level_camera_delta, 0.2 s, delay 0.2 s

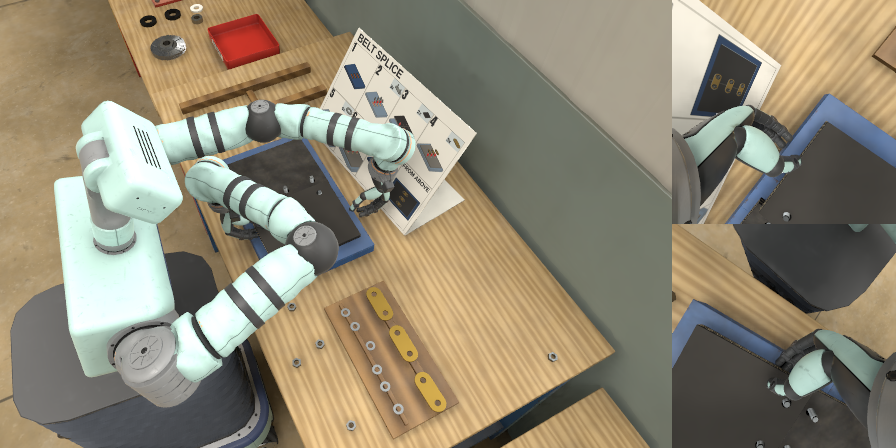R -176 982 638, 75 64 16, -62 77 -14, 19, tips 13 24 104, 17 56 105, 3 55 105. L 54 982 694, -73 63 -25, -60 -77 -22, 22, tips 13 -22 104, 18 -57 105, 3 -56 105. Base. Camera 1887, 0 83 55, 100 0 0

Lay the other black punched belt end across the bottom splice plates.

R486500494500500500501t500500500i500500500m500501499 L500500500500500500499t500500500i500501500m500500500 B500500500
